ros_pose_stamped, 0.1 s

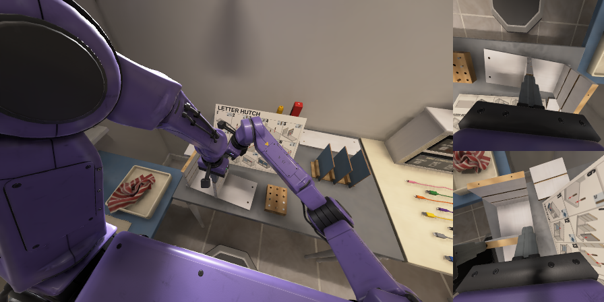R 490 120 179, 7 46 -88, 99 -13 1, 0. L 378 126 173, 1 0 -100, 12 99 0, 0. Base. Head 14 52. Camera 117 16 698, 60 15 -79, 24 -97 0
right_pose: {position: {x: 0.4898, y: 0.1196, z: 0.1788}, orientation: {x: -0.729, y: -0.640, z: -0.186, w: 0.155}}
right_gripper: {position: 0.0000}
left_pose: {position: {x: 0.3785, y: 0.1264, z: 0.1732}, orientation: {x: 0.062, y: 0.998, z: 0.000, w: 0.003}}
left_gripper: {position: 0.0000}
base: {forward: 0.0000, left: 0.0000, turn_left: 0.000}
head: {pan: 0.246, tilt: 0.908}

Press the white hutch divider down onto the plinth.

right_pose: {position: {x: 0.4922, y: 0.1233, z: 0.1623}, orientation: {x: -0.731, y: -0.640, z: -0.179, w: 0.157}}
right_gripper: {position: 0.0003}
left_pose: {position: {x: 0.3793, y: 0.1277, z: 0.1578}, orientation: {x: 0.062, y: 0.998, z: -0.001, w: 0.001}}
base: {forward: -0.0001, left: 0.0000, turn_left: 0.000}
